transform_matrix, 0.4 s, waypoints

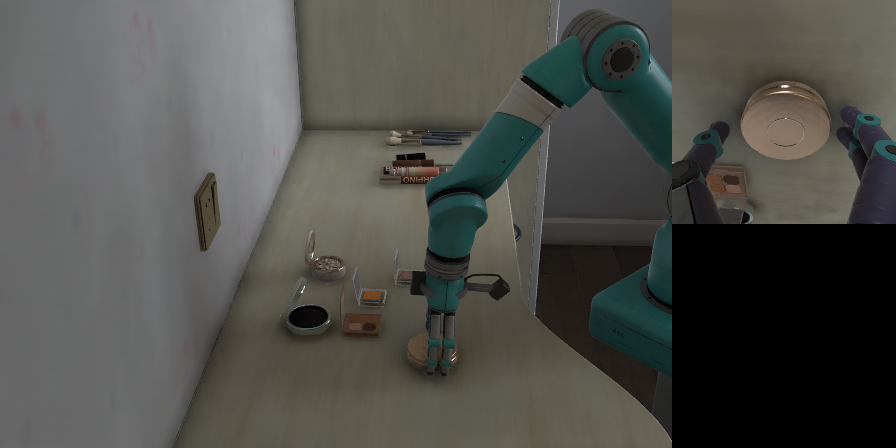R 416 -181 24, 7 -9 -99, 63 78 -3, 86, tips 0 -51 122, 10 50 124, -10 49 124. Camera 1127 541 750, -53 -71 -46, -78 62 -4
matrix: -0.777 0.626 0.069 0.416 0.620 0.779 -0.089 -0.181 -0.109 -0.026 -0.994 0.024; gripper: 0.086; thumb: 0.000 -0.051 0.122; index: 0.010 0.050 0.124; middle: -0.010 0.049 0.124

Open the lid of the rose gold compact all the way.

matrix: -0.959 0.254 -0.124 0.416 0.247 0.967 0.068 -0.181 0.137 0.035 -0.990 0.017; index: 0.010 0.050 0.123; middle: -0.010 0.050 0.124
